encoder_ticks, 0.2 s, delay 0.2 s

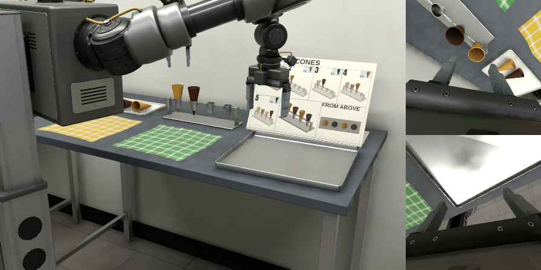R joints 119 45 -122 108 -74 16 150, 500 -351 1034, 0 0 -100, 0 -100 0, 110. L joints 115 12 -122 69 -73 22 10, 661 199 1079, 16 8 -98, -69 72 -5, 63. Torso joints 756. Base. Camera -501 -1083 1369, 67 67 -32, 70 -71 0
3407,2558,665,3277,1204,2234,3752,110,3358,2180,664,2835,1218,2299,2162,63,756,0,0,2048

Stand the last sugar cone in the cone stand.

3406,2558,665,3277,1204,2234,3752,110,3323,2297,695,2795,1214,2416,2438,63,756,0,0,2048
